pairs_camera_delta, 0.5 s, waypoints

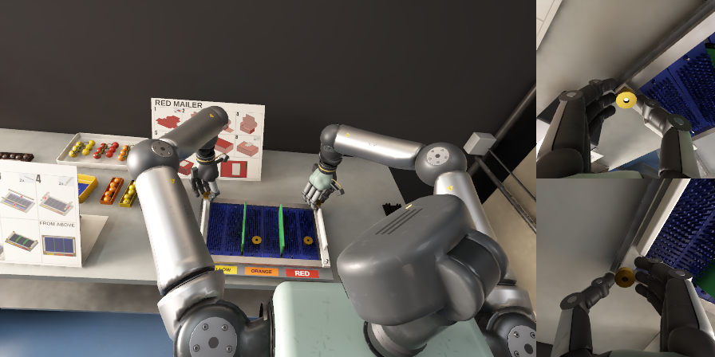R 178 83 1060, -10 77 63, -85 26 -46, 28, tips 0 -24 145, 23 21 147, 0 22 147, -23 21 147. L -214 54 1028, -11 77 62, 70 50 -50, 28, tips 0 24 145, 23 -21 147, 0 -22 147, -23 -22 146. Base. Camera 806, 11 -72 -68

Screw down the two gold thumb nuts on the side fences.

R: position x=+3 y=+0 z=+1 rotation rx=-1.2 ry=+9.5 rz=+7.7 grip=-21 thumb thumb_x=+0 thumb_y=+33 thumb_z=-17 index index_x=+0 index_y=-19 index_z=-7 middle middle_x=+0 middle_y=-20 middle_z=-8 ring ring_x=+0 ring_y=-19 ring_z=-7 | L: position x=+2 y=+1 z=-1 rotation rx=-1.4 ry=+9.5 rz=+7.7 grip=-19 thumb thumb_x=+0 thumb_y=-16 thumb_z=-5 index index_x=+0 index_y=+10 index_z=-2 middle middle_x=+0 middle_y=+11 middle_z=-3 ring ring_x=+0 ring_y=+9 ring_z=-2 | base forward=+0 left=+0 turn_left=+0.0
